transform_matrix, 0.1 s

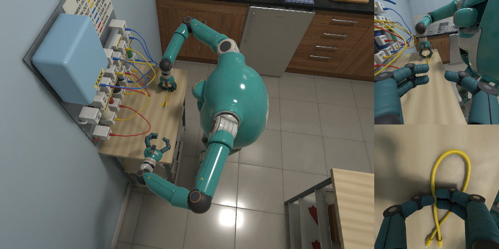R 371 -183 849, 0 0 -100, -100 -8 0, 0, tips 0 -12 129, 12 5 130, -12 6 130. L 319 238 1021, -11 -98 -17, -98 14 -17, 26, tips 0 22 129, 12 -21 131, -12 -21 130. Base. Camera 104 743 2109, 7 -48 -88, -99 -15 0
right matrix: 0.075 -0.997 0.002 0.371 -0.997 -0.075 -0.003 -0.183 0.003 -0.001 -1.000 0.849; gripper: 0.000; thumb: 0.000 -0.012 0.129; index: 0.012 0.005 0.130; middle: -0.012 0.006 0.130
left matrix: -0.194 -0.975 -0.105 0.319 -0.147 0.135 -0.980 0.238 0.970 -0.175 -0.170 1.021; gripper: 0.026; thumb: 0.000 0.022 0.129; index: 0.012 -0.021 0.131; middle: -0.012 -0.021 0.130
base: 0.000 0.000 0.000

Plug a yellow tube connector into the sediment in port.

right matrix: 0.075 -0.997 0.002 0.371 -0.997 -0.075 -0.003 -0.183 0.003 -0.001 -1.000 0.851; thumb: 0.000 -0.005 0.125; index: 0.012 0.001 0.128; middle: -0.012 0.000 0.127
left gripper: 0.027; thumb: 0.000 0.023 0.129; index: 0.012 -0.021 0.130
